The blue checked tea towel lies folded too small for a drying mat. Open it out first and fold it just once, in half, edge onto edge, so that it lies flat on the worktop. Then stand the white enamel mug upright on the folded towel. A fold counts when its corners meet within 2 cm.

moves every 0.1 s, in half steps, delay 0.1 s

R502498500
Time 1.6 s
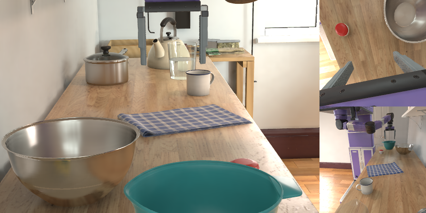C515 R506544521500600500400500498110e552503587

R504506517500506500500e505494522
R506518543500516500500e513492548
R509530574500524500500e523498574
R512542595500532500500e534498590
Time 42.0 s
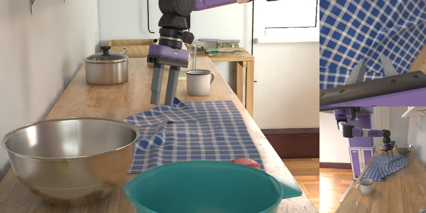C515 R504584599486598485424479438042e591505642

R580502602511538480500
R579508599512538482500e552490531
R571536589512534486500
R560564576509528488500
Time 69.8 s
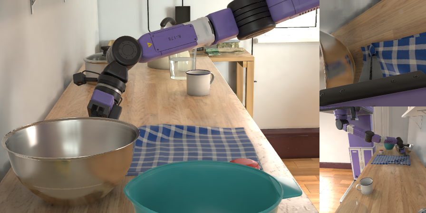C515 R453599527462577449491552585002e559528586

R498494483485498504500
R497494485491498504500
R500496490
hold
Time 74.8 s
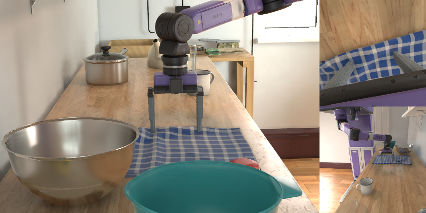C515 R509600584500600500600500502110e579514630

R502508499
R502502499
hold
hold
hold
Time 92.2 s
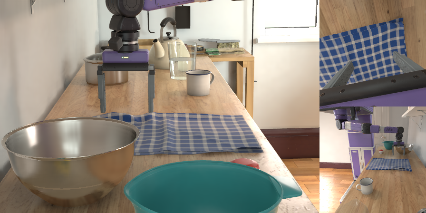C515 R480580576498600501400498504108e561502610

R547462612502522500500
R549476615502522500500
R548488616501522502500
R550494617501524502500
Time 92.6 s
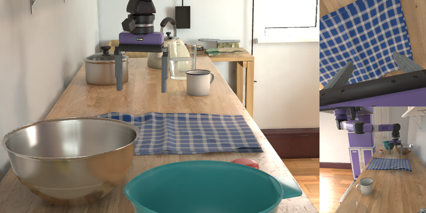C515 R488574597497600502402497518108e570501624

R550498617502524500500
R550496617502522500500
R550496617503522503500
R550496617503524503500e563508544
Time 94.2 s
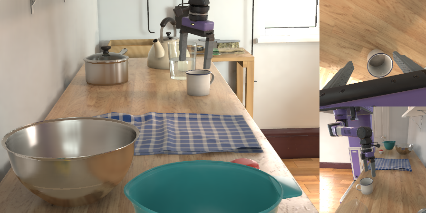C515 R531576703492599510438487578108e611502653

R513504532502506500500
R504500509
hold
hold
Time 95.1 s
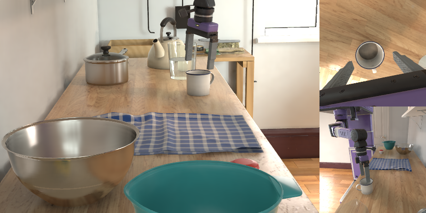C515 R534577709492599511442486580108e609502652

hold
R500498498503488497500
R499500498504472491500
R499504498508458485500
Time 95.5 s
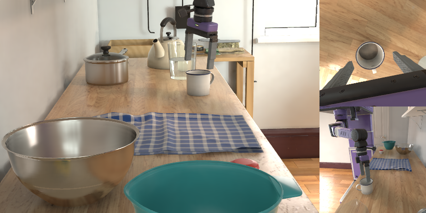C515 R533577709493599512436486576108e607502652

R499510498511450482500
R502514500511448480500
R502518500511446482500
R504526501511446482500
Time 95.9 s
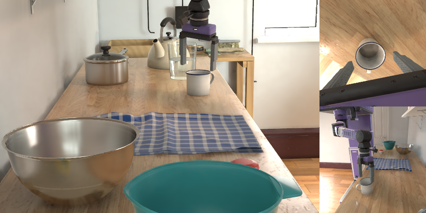C515 R533580709501598518412492546108e603502650

R504536501511452482500
R500550498505472489500
R502560499501490496500
R504552501
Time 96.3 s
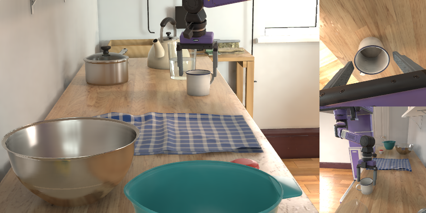C515 R533589709505597523402500520108e600506648

R502536499501500502462
R502516499
hold
hold
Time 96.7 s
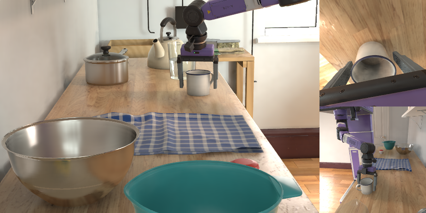C515 R533598709504597524402500519104e599511646

hold
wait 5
R502494500
hold
hold
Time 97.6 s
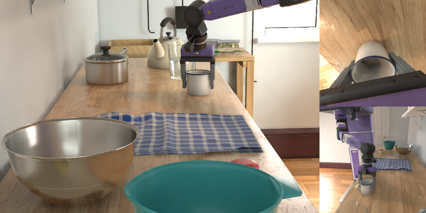C515 R533598709504597524402499519087e599511646

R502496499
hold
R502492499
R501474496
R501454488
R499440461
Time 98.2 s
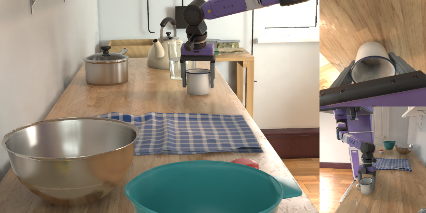C515 R533596709504597524402499519087e600509647

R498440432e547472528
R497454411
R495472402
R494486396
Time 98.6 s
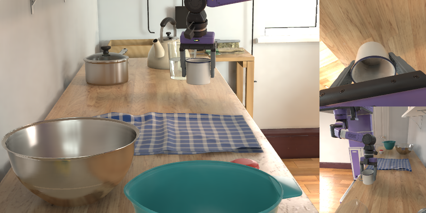C515 R532584694504597525402499519087e611503653

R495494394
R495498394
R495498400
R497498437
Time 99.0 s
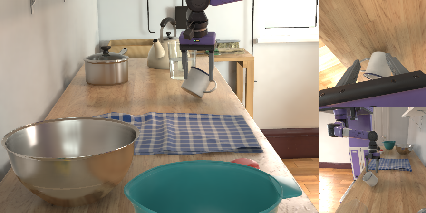C515 R531583674504597525402499519070e612502654

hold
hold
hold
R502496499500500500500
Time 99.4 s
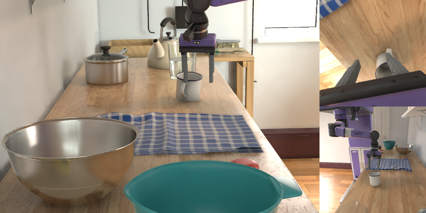C515 R530583667504597524402499519070e612502653

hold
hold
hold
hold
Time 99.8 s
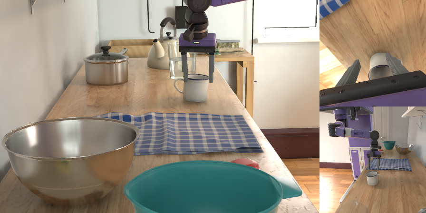C515 R530583667504597524402499519070e612502653

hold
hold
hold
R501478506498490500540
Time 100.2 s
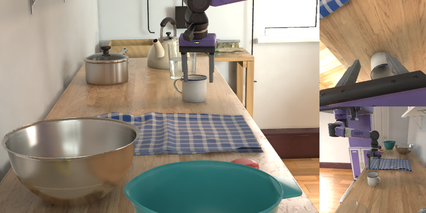C515 R530583667504597524402499519070e612502653

R499460514494480499500
R499460522492474498500
R498476524490470498500
R498484526488468499500
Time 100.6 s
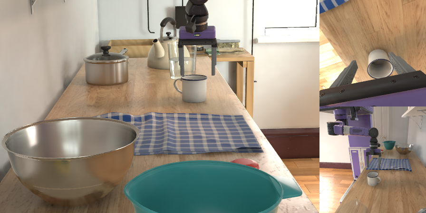C515 R530577671502598520400501504108e613498654

R498488524488468499500
R500492525490470498500
R498494524490468498500
R499496522490468498500
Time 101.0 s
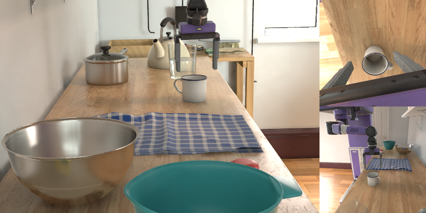C515 R529575676500599512402502480110e613498654

R499498520490468498500
R499502520490468498500
R499504520490470500500
R498504516492474498500
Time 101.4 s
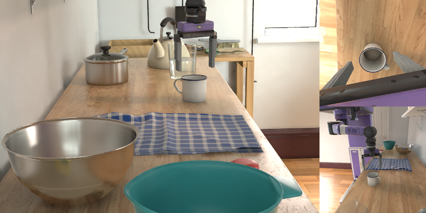C515 R528576681499600504410501456110e610499653

R499504512494480499500
R501502506
R501498502500496500500
hold
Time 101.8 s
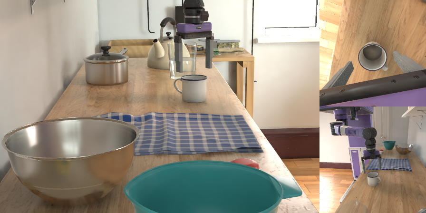C515 R528577684500600500416500446110e607500652

R502496499
hold
hold
R502520499
R502544499
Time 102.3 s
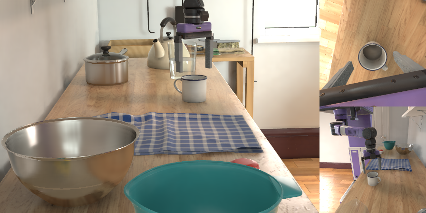C515 R528578684500600500416500445110e607501652

R502568499
R502576500
R500568498
R502546499
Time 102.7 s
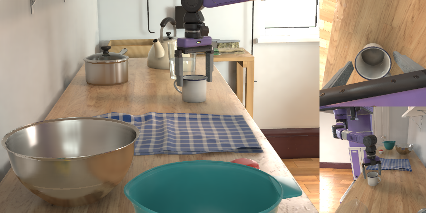C515 R528593684500600499416500445110e604509649

R504522501
hold
hold
R500496498500500500460
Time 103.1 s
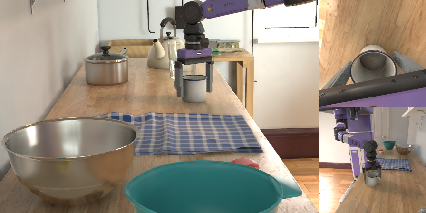C515 R528598684500600500416500445110e604511648

hold
hold
hold
hold
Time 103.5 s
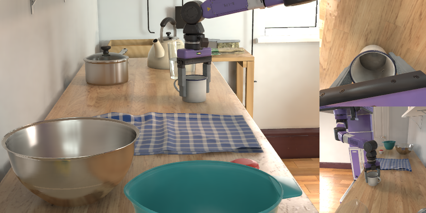C515 R528598684500600500416500445086e603511648

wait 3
R501476496
R501454488
R501442461
R500446432
